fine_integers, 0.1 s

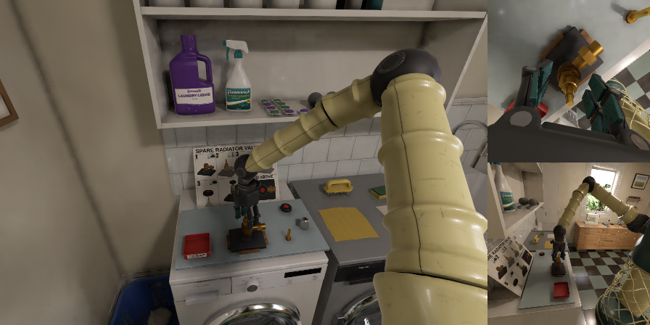R 702 -413 135, -1 -1 -100, -99 -11 1, 62. Camera 128 -49 760, 75 -46 -49, -52 -85 0
70151,-41322,13474,23303,-20942,-16,6224

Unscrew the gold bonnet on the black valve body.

70179,-41288,13049,23320,-20962,28,6221
